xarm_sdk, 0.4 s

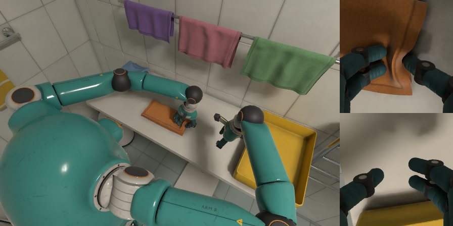R 424 -334 978, 13 26 -96, 99 2 14, 28, tips 0 -23 145, 12 22 146, -12 22 146. L 452 -135 879, -1 15 -99, 10 -98 -15, 19, tips 0 17 144, 12 -19 145, -12 -19 145. Base. Camera -12 -407 1667, 48 37 -79, 58 -81 -2
right.set_servo_cartesian([424.4, -334.1, 978.4, 171.8, -15.0, 93.2])
right.set_gripper_position(189)
right.move_thumb(0.0, -23.2, 145.4)
right.move_index(11.5, 21.9, 146.5)
right.move_middle(-11.5, 22.0, 146.5)
left.set_servo_cartesian([452.0, -134.9, 878.8, -171.2, -0.6, 5.7])
left.set_gripper_position(129)
left.move_thumb(0.0, 17.2, 143.6)
left.move_index(11.5, -19.0, 145.3)
left.move_middle(-11.5, -19.0, 145.4)
base.move(0.0, 0.0, 0.0)

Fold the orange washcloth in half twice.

right.set_servo_cartesian([424.5, -334.1, 979.0, 171.8, -15.0, 93.3])
right.set_gripper_position(191)
right.move_thumb(0.0, -23.6, 145.3)
right.move_index(11.5, 22.0, 146.4)
right.move_middle(-11.5, 22.1, 146.4)
left.set_servo_cartesian([451.2, -131.7, 877.7, -171.1, -0.5, 5.7])
left.set_gripper_position(0)
left.move_thumb(0.0, 5.7, 139.8)
left.move_index(11.5, -7.9, 143.1)
left.move_middle(-11.5, -7.4, 143.1)
